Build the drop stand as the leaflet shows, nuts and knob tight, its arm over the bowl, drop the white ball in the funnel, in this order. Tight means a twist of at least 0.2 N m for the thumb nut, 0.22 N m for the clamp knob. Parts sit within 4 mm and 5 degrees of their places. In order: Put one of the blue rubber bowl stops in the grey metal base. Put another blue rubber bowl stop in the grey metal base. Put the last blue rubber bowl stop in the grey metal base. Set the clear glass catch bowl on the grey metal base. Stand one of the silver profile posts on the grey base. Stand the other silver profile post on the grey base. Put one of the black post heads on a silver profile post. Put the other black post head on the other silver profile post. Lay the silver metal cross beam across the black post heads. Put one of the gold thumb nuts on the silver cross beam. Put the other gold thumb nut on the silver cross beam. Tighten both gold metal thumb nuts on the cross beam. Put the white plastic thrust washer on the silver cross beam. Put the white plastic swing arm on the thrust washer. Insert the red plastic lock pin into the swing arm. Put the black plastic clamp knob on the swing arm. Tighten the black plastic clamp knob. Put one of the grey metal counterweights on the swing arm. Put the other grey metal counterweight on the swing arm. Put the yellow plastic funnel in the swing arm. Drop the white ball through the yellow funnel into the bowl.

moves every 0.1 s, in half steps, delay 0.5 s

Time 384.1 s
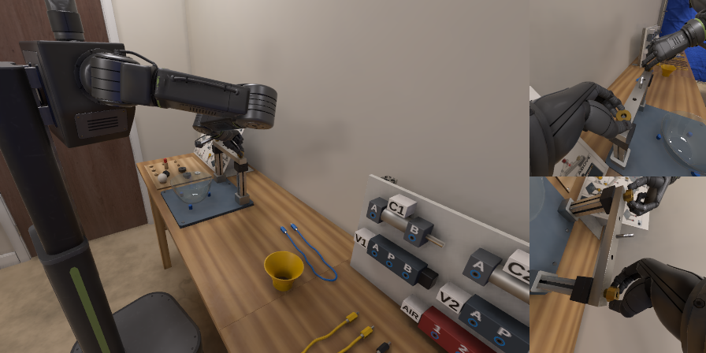C526 R477590490563578496507499600016t507524604i519553604m505552603r492535547l482534543e494529414 L448590539485577438403501524018t517476605i520446605m505447603r492465548l482466543e367539543

Rt506517495i498492498m499494498
R498498498t499500500i500499500m500500501
R498498498t499499500i500501500m500501500
R498498498t500499500i500502500m500501500
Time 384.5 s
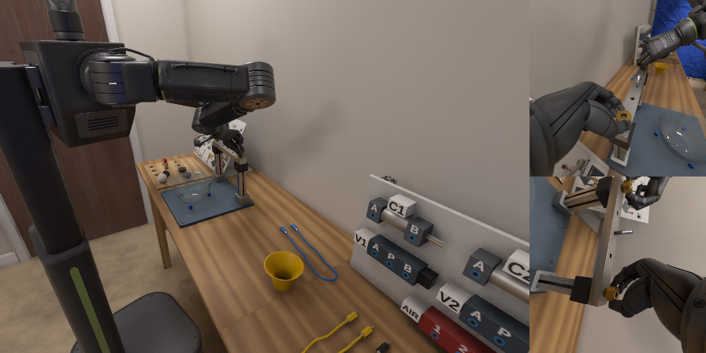C526 R477590490563577492513500599015t509525604i521553604m506552604r492536547l482535543e493520421 L448590539481577439405500530018t518476605i520446605m505447603r491464547l482465543e370538542

Rt500499499i500502500m500502499 L497498495t494463480i498517494
Rt501498500i500503500m500503500
Rt502492500i500508500m500509500r500500502l500499502
Rt503493501i499507501m500507501r500498505l500499505
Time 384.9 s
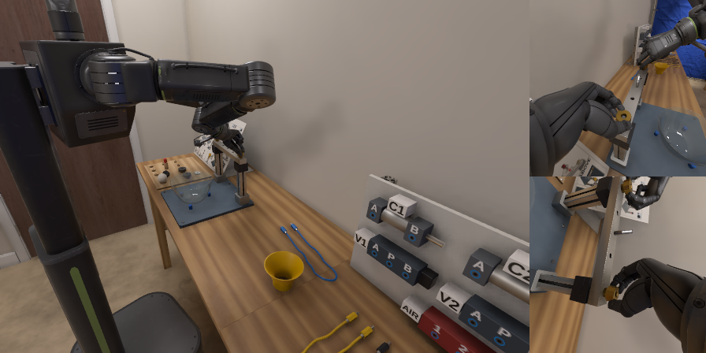C526 R477590490563577492513500599017t509524604i522554604m505553604r492536547l482535543e493520421 L448590539481577439405500530018t517476605i520446605m505447604r491464547l482465543e370538542

Rt503496501i499504501m500504501r500499503l500499503
Rt502499500i499500500r500499505
R498500498502490500500r500499504l500500501 Lt494463480m500512495
R499500496502476500500i499499500e507486477
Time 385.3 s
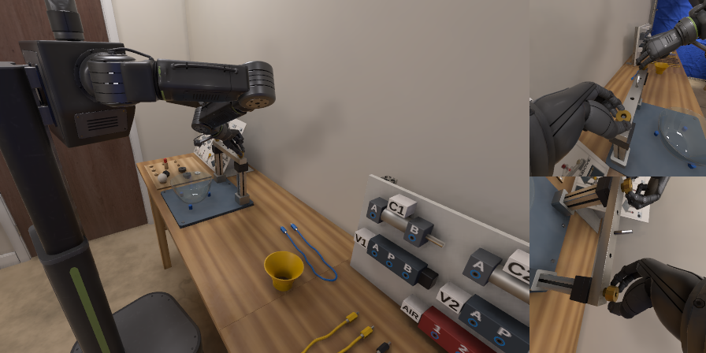C526 R477590489563577491514500599022t508522604i522557605m505556604r492536547l482535543e493520422 L448590539481577439404500530018t516476605i520445605m505447604r491464547l482465543e370538542

R499500494500462500500t501500500
R498500491500454500500r500500501l500500501 Lt493464480
R498498491500450500500l500500501e513500433
R500498492500450500500l501499502
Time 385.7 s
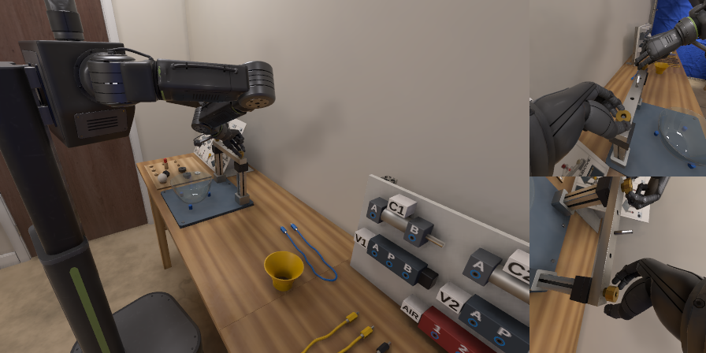C526 R477590489563577491514500599035t512515605i521563605m506563605r492535552l482533546e493520422 L448590539481577439404500530018t516476605i520445605m505447604r491464547l482465543e370538542

R501498494500450500500
R501498494502450500500e504506433
R501500494502450500500l500500501
R501500494502452500500 Lm501516494
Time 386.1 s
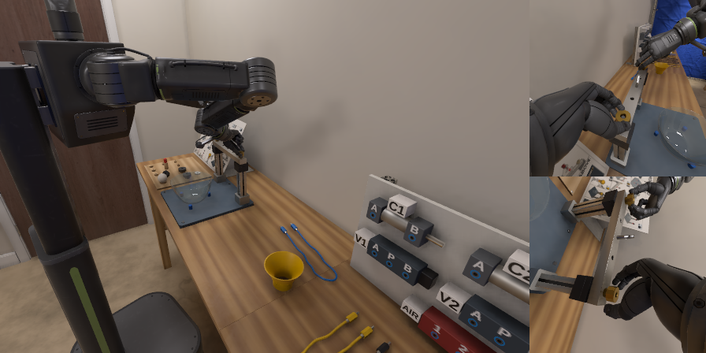C526 R477590489564577502497500600034t512516604i520563605m506562605r492534555l481533548e494517417 L448590539481577439404500530018t515476605i520445605m504447604r491464547l482465543e370538542

R501500496500460500500 L498500498
hold
Lm498515494
hold
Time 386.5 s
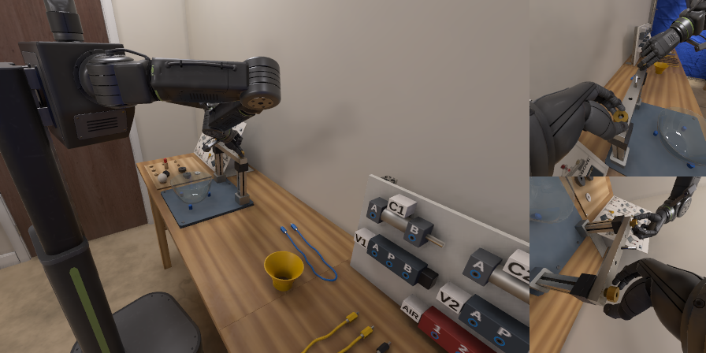C526 R477590489561577519469500595034t513516604i520563605m506562605r492534555l482532549e496517406 L447590539481577439405500530017t511474604i520446605m504444604r491464547l482465543e370539542

hold
Lt499466482m500516494
hold
hold
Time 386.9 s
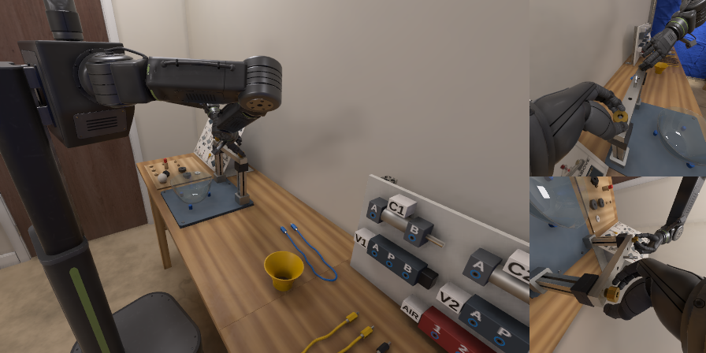C526 R477590489555576533449500586034t513516604i520563605m506562605r492534556l482533550e496516399 L447590539480577439405499530017t511474604i520446605m507444604r491464547l482465543e371538542

R500500502
hold
R500500502 Lt500466482
hold
R500498500
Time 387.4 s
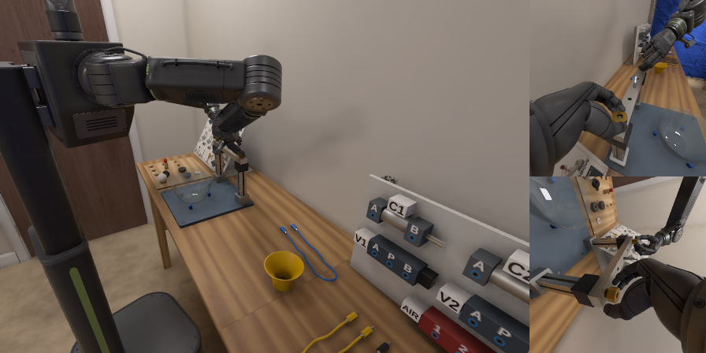C526 R477590489554577534447500585034t513516604i520563605m506562605r492534556l482533550e496516399 L447590539480577439405499530016t510474604i521447605m506444605r491464547l482465543e371538542

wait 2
Rt500503500i500496500m500497500
Rt500509500i500491500m500491500 Lt501466482
Rt500511500i500489500m500489500
Rt500505499i500497499m500497499
Rt501516495i499492497m499494496r500500498l500501498
Rt503529487i498486494m499487493l501500498
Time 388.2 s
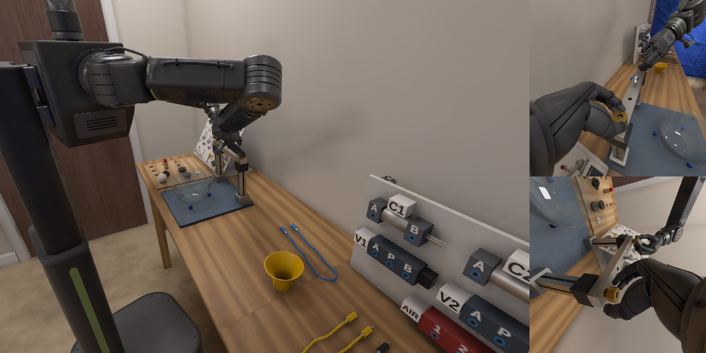C526 R478590489554577534447500585034t513516604i520562605m506562605r492534556l482533550e496516399 L447590539480577439405499530016t511474604i521447605m507444605r491464547l482465543e371538542

Rt504534483i497482493m499484492r500500497l501500498
Rl501500498 Lt502466482i497516493
R498498500500502500500t504533483i497480493m499482492r500500498
R498498502500514500500r500500498l500500498
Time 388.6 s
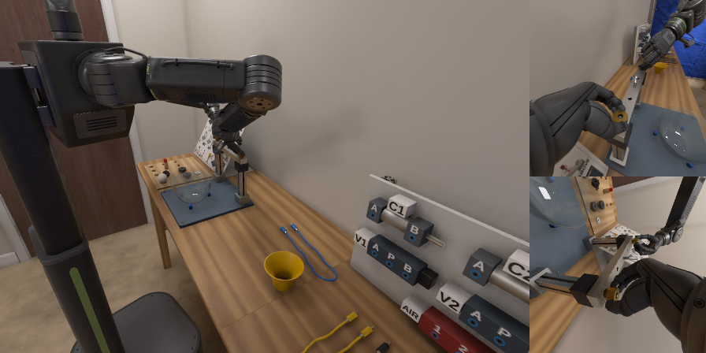C526 R477590489554577534447500585021t513522605i520556606m506555606r492534556l482533550e496516399 L447590539480577439405500530016t511474604i521447605m507444605r491464547l482465543e371538542

R498498502500526500500r500500498l500500498
R495498503502536500500
R495496503502540498500r500500498l500500498
R497496503500542498500
R498496502500542498500
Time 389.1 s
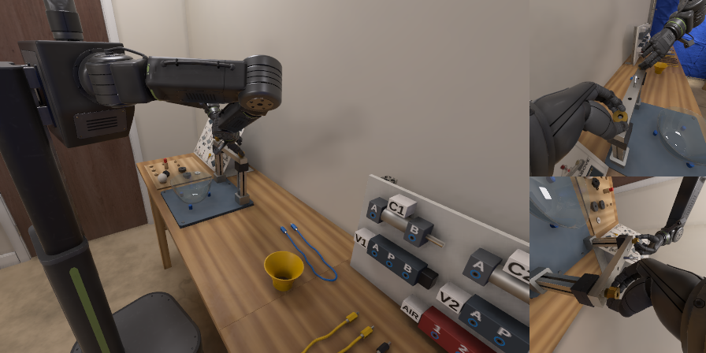C526 R478590489554577534447500585017t513525603i519555605m504555604r492534552l483533547e496516399 L447590539480577439405499530016t512474604i521447605m507444605r491464547l482465543e371538542

R498498502500542500500t507534482i499483493r499501498l500501499 Lt503466482i496517493m498517493
R500496502500544500500
R500498500500544500500e490514553
R500496500500544498500
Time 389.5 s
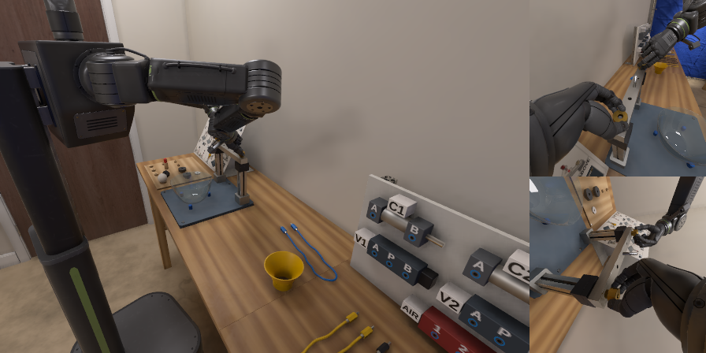C526 R477590490559577525462500592017t510525604i518554605m502555605r492534550l482533545e496519402 L448590539480577439405500530016t512474604i521447604m507444605r491464547l482465543e371538542

R500498500500544498500t510534482i497486494m502481491r500501499l500501500e490504557
R500496500498540498500e486490564
R500496500498530498500
hold
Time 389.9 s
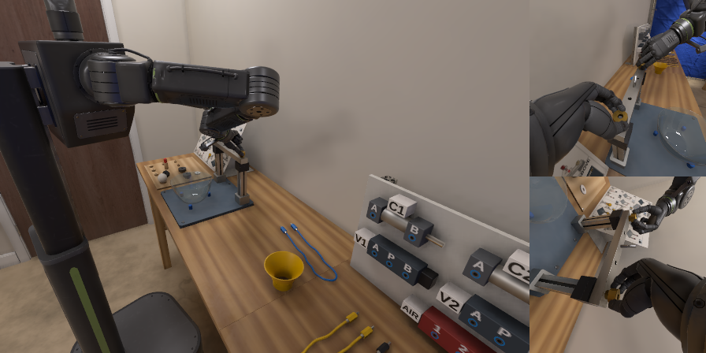C526 R477590490563577511483500599016t508524604i520552604m503555605r491534548l482534543e495522409 L448590539480577439405500531016t512474604i521447605m507444605r491464547l482465543e371538542

R503498497t512535482i497486495r500501500
hold
Rt511537481
hold
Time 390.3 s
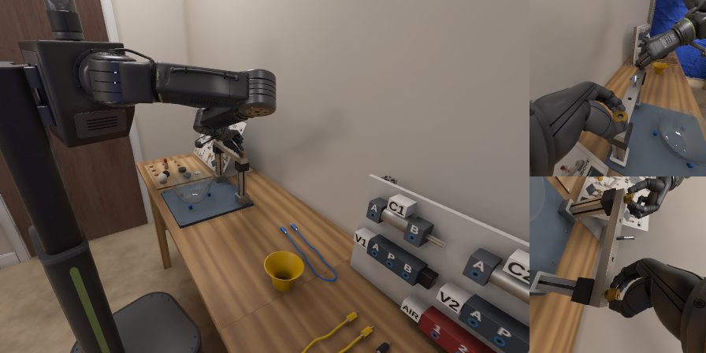C526 R477590490563577496506499600016t508524604i520552604m507556605r491535547l482535543e494523417 L448590539480577439405500531016t512474604i521446605m507444605r491464547l482465543e371538542

R498500498500506500500e490464535
R498502500500516500500t511536481e479428567 Lt504466482e507504495
R500500500498526500500e463404594
R502500502498530500500e455410594
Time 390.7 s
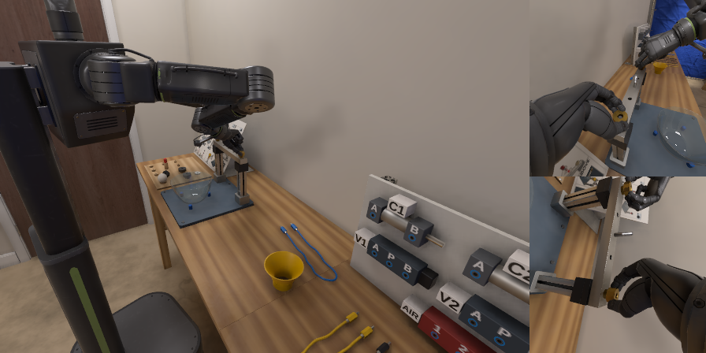C526 R477590490563577492513499599018t510523604i520553604m509555604r491536547l482535543e493522421 L447590539480577439405500531016t512474604i521446605m507444605r491464547l482465543e371538542

R502500502498532500500e451428585 Lt503469485i497515494m498515494
R502498502498534500500e451446573 Lt502474488i497513495m498513495r500499499e509496498
R502498500498528500500t514537481e459464557 Lt503470486i497515494m498515494
Lt504467483i496517493m499517493
Rt515537480 Lt504466482m499518492
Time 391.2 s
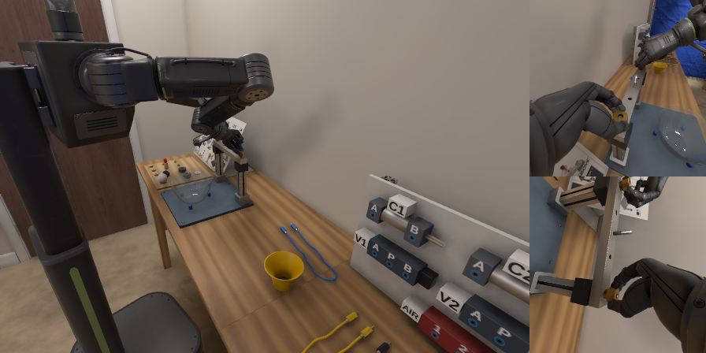C526 R477590490563577488519499598017t510523604i520553604m509555604r492536547l482535543e491514428 L447590539480577439405500531016t513474604i521447605m507444605r491464547l482465543e371539542

L498500500500500500500i497518493
Rt508534482i498486495m495480490
R503500497500502500500
Rt505525489i498489496m496484492 Lt503475489i498513495m500513495
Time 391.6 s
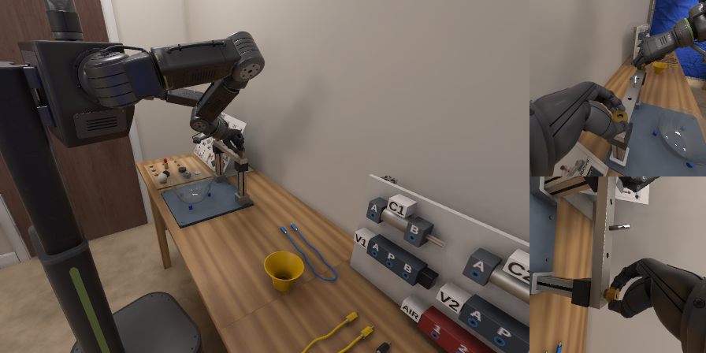C526 R477590490560577478535500594017t508523604i520552604m509554604r492536547l482535543e483503440 L447590539480577439405500531017t513474604i521446605m505444605r491464547l482465543e371538542

R501500496t501508498i499497499m498496499e497498503 Lt500492498i499504499m500504499
Rt500499500i499501500m500501500e492492508 Lt500501500i499499500m500499500
Rt500499500i500502500m500501500 Lt500501500i499499500m500499500
Rt501499500i500502500m501501500 Lt500502500i499499500m500498500
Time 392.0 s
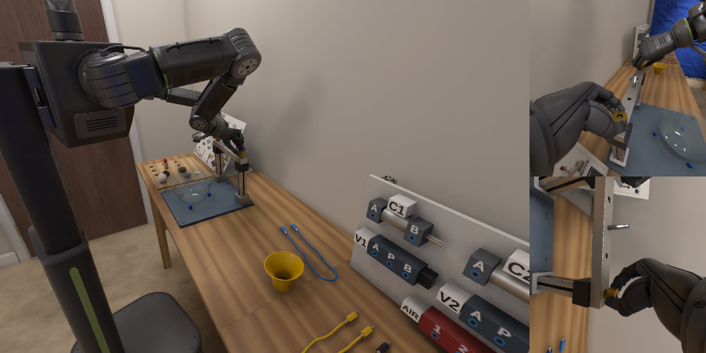C526 R477590491559577475538500592016t516525604i520553604m509555605r492536547l482535543e482502442 L447590539480577439405500531016t513474604i520446605m504444605r491463547l482465543e371538542

Rt500498500i500502500m500502500 Lt499502500i500498500m500498500
Rt500493500i499506501m500506500r500500501l500500501 Lt499508500i500494500m500494500r500500501l500500501
Rt498492500i499510501m498506500r500498503 Li500493500r500501503l501502502
R498500498t497495500i500508500m499503500r500497504l500498504 Lt500506500i500495500m501497500r500502506l500501503
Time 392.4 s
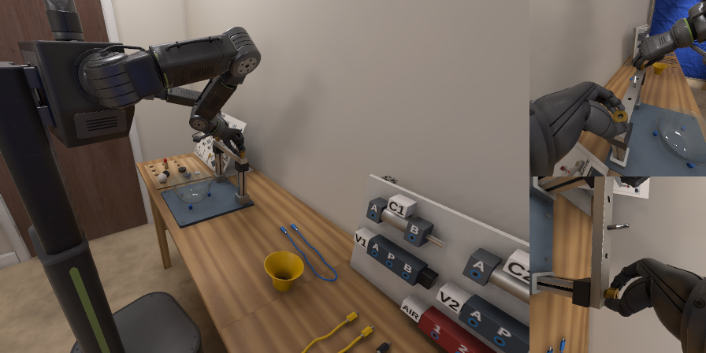C526 R477590490559577475539500592019t516523604i520554605m509557605r492536547l482535543e481501443 L447590539480577439405500531020t513475604i520444605m504442605r491463547l482465543e371538542

Ri500502500m497500500r500499505l500499503 Li500499500m501501500r500501503l501501505
R498498498 L497496495i500501500r500502503l500501504
R498490498r500500503l501499503e495488503 L499488496r500501503l500500502
R499478496m499500500r500500502e494476499 L497476497r500501503l500500501
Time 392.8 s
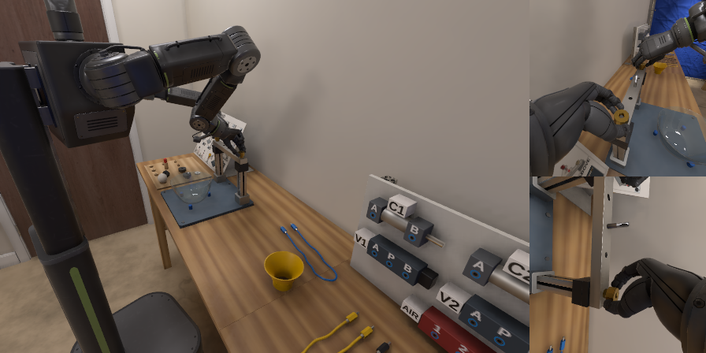C526 R477590490559577475539500592025t516521604i520557605m509560605r492536547l482535543e481501443 L447590539480577439405500531026t512478604i520441605m504439605r491463547l482465543e371538542

R502458490501502504500e497456485 L491454502502498498500l500500501
R506440481504506509500r500500501l500500501 L482436508505496497500r500500501
R516426465508510518500 L463426519511492496500r500500501
R527426444512516527500 L445438527515488495500l501500501
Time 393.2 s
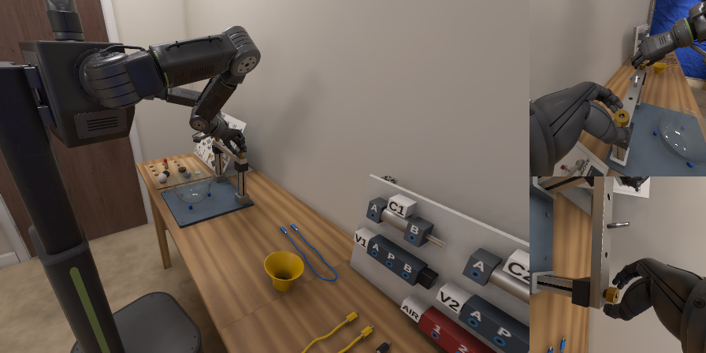C526 R477590490559577475539500592035t513516604i520563605m506563605r492534553l481534547e481501443 L447590539480577439405500531035t512484604i520437605m505437605r491465552l482467548e371538542

R535450424517518534500e556480355 L431482536518484494500e407474525
R539484406521522537500e560508337 L423532543520484494500
R544518395522522538500e557550322 L418576546522484495500
R547540387522524538500e548588302 L421602544522484495500
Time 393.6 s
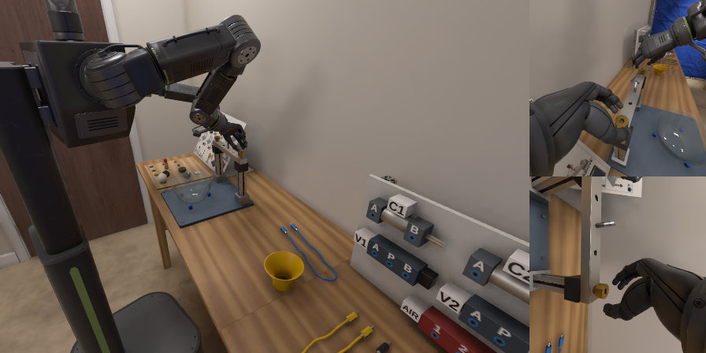C526 R478583489556579475541500591034t513516604i520563605m505563605r492534555l482533549e481495441 L446583540482578440404500530034t512484604i520437605m505438605r491466555l482467549e367535544

R548552384524522538500e526614280 L426618539524482495500
R548556382525522536500e494624274 L436626531524482495500
R549556380527522535500e461614285 L450632522523482497500
R547554387526522532500e439594311 L460634516523482497500e484532488
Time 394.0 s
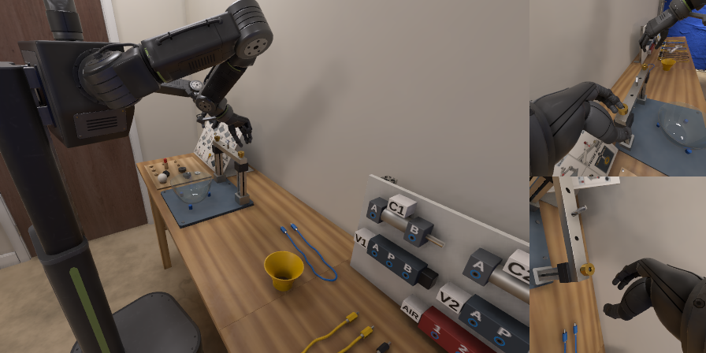C526 R483576477538590478550500587034t513516604i520563605m505563605r492534555l482533550e489489420 L435581547489584447402501522034t512484604i520437605m505438605r492466555l482467550e353531548

R539544406521520525500e437564359 L464638515523482497500e492556482
R529534433515514518500e449538407 L464640515523482497500
R514518462 L466638517523484499500
R506508483505504503500 L470628516521486498500
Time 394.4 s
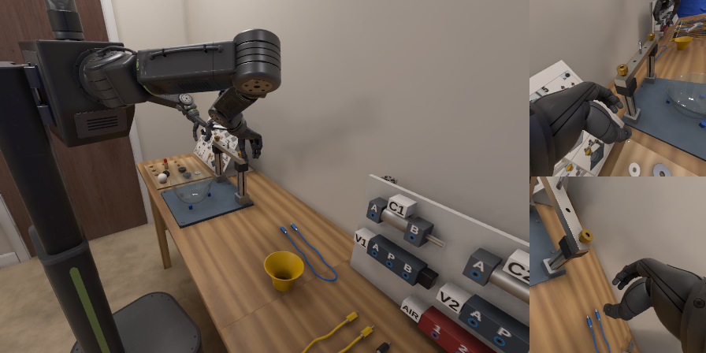C526 R489583462518597487559500581034t513516604i520563605m505563605r492534555l482533550e494505386 L425598553496590456401502513034t512484604i520437605m505438605r492466555l482467550e341535548

R501502494502502500500 L477602509516490500500
L487570505
L494536501506496499500
hold
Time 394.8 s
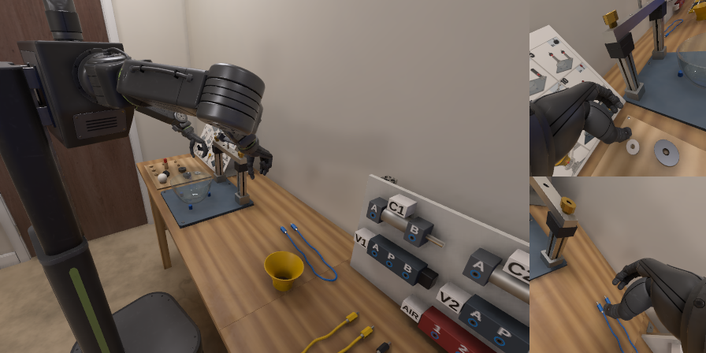C526 R495591446502600498567500574034t513516604i520563605m505563605r492534555l482533550e485518359 L419620556501595468400502503034t512484604i520437605m505438605r492466555l482467550e338544545

L498504498
hold
hold
hold
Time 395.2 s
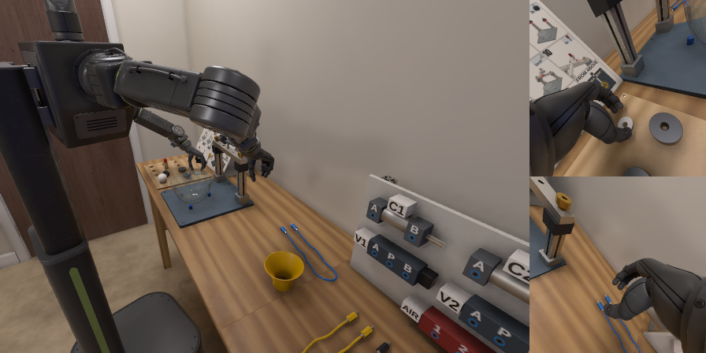C526 R496593444500600500568500573034t513516604i520563605m505563605r492534555l482533550e483519357 L415639559503597477400503497034t512484604i520437605m505438605r492466555l482467550e339553540

hold
hold
R497498497
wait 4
Lt500501501i500498501m500501500
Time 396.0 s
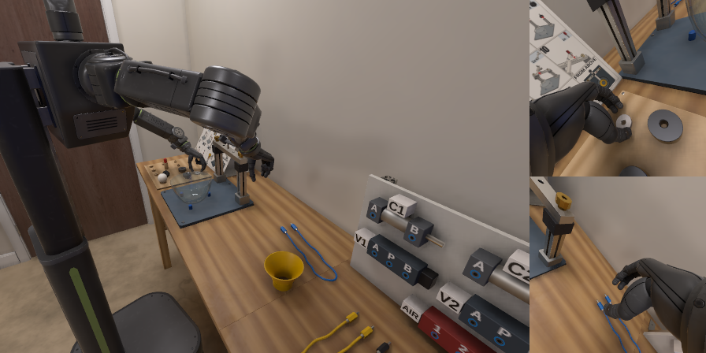C526 R496593444500600500568500573034t513516604i520563605m505563605r492534555l482533550e483519357 L415641559504597478400503497034t512484604i520437605m505438605r492466555l482467550e339555540

Lt500507502i499491502m499509495
Lt500516501i496482500m499521481
Lt500522499i494479498m500524465
Lt501519498i495483497m500515467
Li498491498m500505481
Lt500505499i498497499m501501493
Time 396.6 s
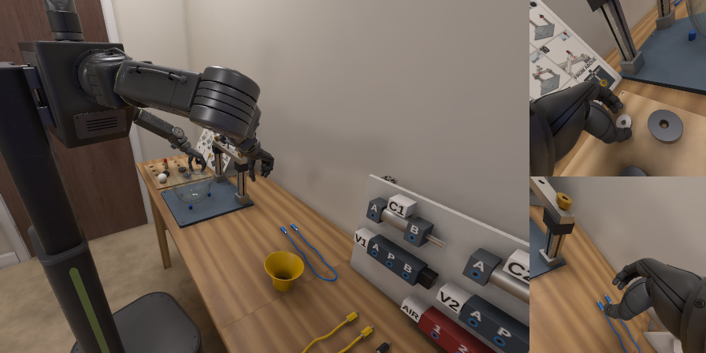C526 R496593444500600500568500573034t513516604i520563605m505563605r492534555l482533550e483519356 L415640559504597478400503497035t512485604i520437606m505438605r492466555l482467550e339555540

Lm500500496
Lt500498501i499500500
Lt500491500i500506501
Lt500488496i500511498
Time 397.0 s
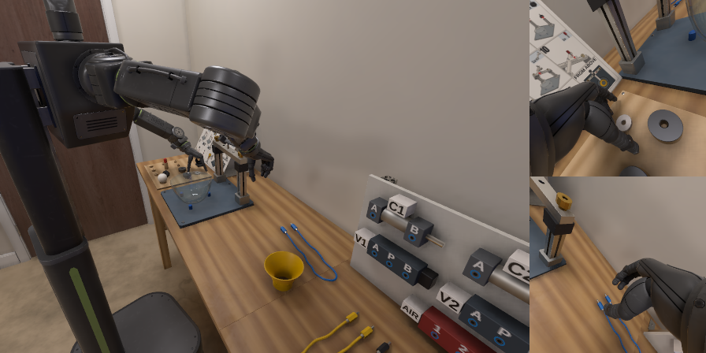C526 R496593444500600500568500573034t513516604i520563605m505563605r492534555l482533550e483519356 L415640559504597478400503497057t513507604i514412604m505464568r492466555l482467550e339555540

L498498500t500487490i500511494
Lt500488487i500512487
Lt500490490i500511489
Lt500496495i500505494
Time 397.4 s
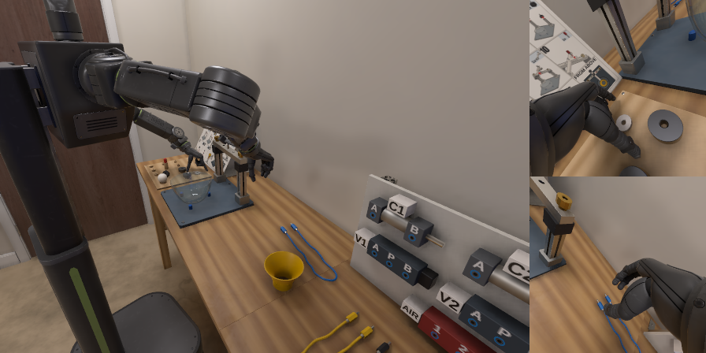C526 R496593444500600500568500573034t513516604i520563605m505563605r492534555l482533550e483519356 L415641559504597478400503497059t513509604i513411604m505464563r492466555l482467550e339555540

Lt500497498i500503498
Lt500496499i500501499m500500499
Lt500494499i500504499m501500497r500500498l500500498
Lt500499500i500501500m501500500r500499500l500501500
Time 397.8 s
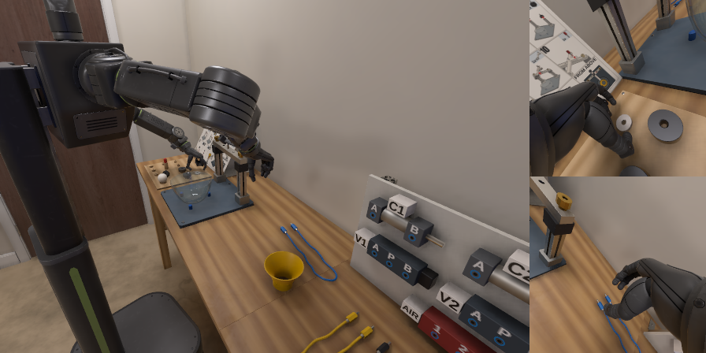C526 R496593444500600500568500573034t513516604i520563605m505563605r492534555l482533550e483519356 L415640559504597478400503497033t513492594i513429595m505464563r492466555l482467550e339555540

L498504500t500498500i500504499m500500499r500500499l500500499
L496510499t500503500i500499500m500500501r500500501l500500501
L496522499t500502500i500499500
L498532498m500500501
L498534498
